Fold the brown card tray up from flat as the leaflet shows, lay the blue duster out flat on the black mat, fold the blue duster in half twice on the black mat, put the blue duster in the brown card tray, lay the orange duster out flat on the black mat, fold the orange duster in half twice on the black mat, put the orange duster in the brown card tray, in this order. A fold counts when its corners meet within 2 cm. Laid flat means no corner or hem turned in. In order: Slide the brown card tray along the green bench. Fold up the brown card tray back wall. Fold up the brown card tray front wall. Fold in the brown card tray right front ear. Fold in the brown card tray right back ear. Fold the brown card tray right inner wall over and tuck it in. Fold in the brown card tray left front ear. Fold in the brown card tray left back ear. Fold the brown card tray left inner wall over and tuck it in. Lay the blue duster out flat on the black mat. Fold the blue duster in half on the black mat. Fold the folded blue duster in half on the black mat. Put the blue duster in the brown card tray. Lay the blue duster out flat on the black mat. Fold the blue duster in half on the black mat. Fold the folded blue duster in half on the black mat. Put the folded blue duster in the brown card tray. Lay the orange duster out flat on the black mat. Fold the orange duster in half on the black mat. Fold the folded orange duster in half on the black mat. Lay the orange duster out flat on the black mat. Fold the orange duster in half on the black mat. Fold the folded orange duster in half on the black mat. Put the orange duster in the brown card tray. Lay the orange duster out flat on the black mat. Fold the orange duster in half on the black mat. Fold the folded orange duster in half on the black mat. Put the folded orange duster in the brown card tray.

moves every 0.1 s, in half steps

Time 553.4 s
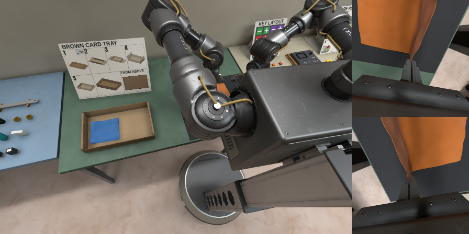C561 R600682388501600495476505597002e643582417 L543679374501600495524495403002e495576389

R480496584490502498500 L476494595490500496500
R480508584490500498500 L478510594490500496500
R482520582490500498500 L478524592490500498500e494512499
R483530578492500499500 L479536586492502499500
R482538570492500499500e472526497 L480544580492502499500
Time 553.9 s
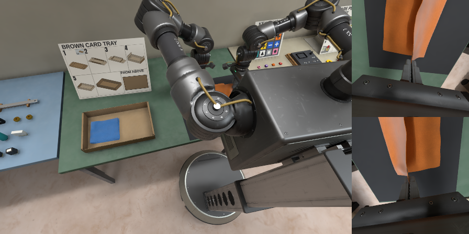C561 R595686408503599487476514596002e645583417 L537684397503599487523486404002e489577387

R483542562492500497500 L482550572492500499500
R485546554492502497500 L483554564492500497500
R488548545492502497500 L485556550492500497500e519564507
R490540537492500499500 L491546541492500499500
R491532529492500499500 L493540531492500499500
